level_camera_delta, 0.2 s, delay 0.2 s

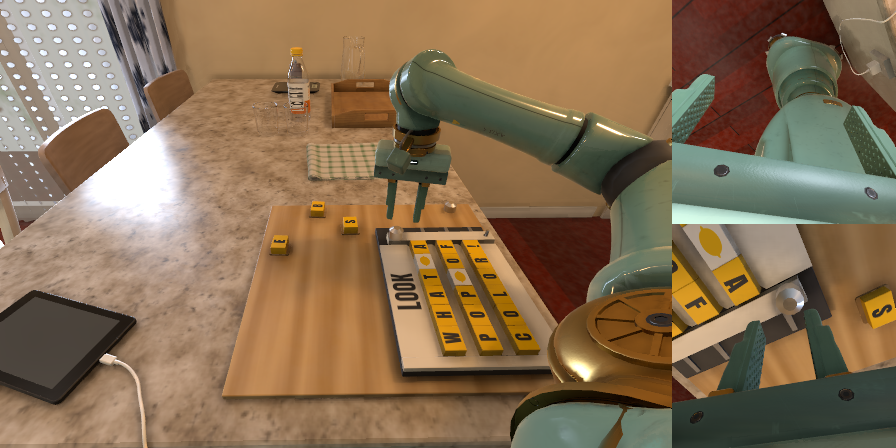R 118 320 474, -1 100 0, -98 -1 22, 34. L -295 90 -60, 0 100 0, 71 0 71, 110. Base. Head -45 36. Camera 405, 0 59 81, 100 0 0

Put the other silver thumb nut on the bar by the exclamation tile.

R547500543501411500500 L500500500 B500500500
